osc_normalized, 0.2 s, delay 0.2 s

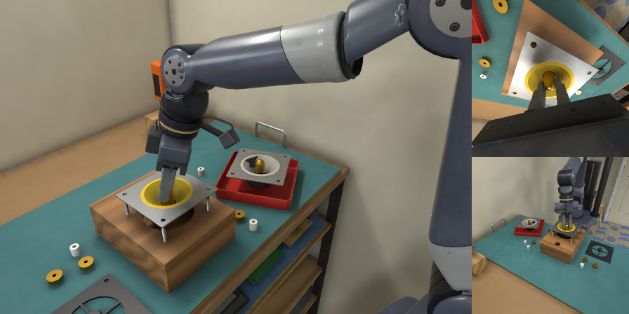R 513 177 136, 16 21 -96, -79 61 0, 21. Camera 67 421 511, 62 -58 -53, -68 -73 0

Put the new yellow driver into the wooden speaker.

[-0.002, 0.001, -0.030, 0.000, 0.000, 0.000, 1.00]
